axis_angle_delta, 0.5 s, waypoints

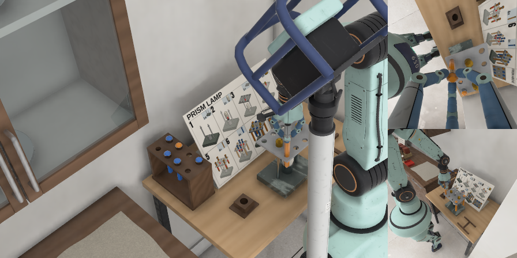R 287 -22 1049, 0 0 -100, 72 -69 0, 18, tips 0 -16 146, 14 8 146, -16 9 145. Base. Camera -539 819 2231, 61 -38 -70, -59 -80 -9

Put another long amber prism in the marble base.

position: -0.1 -0.2 -7.0; rotation: -0.21 -0.98 0.07 0.2; gripper: 0.3; thumb: 0.0 1.4 -0.7; index: -1.9 -1.1 -1.1; middle: 1.8 -1.0 -1.1
